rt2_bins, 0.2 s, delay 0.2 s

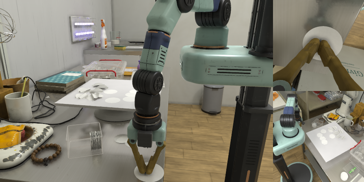R 227 266 13, 1 0 -100, -100 0 -1, 0. Camera 177 720 362, 15 -94 -31, -99 -16 0

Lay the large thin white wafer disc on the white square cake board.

0 127 129 130 127 128 128 153
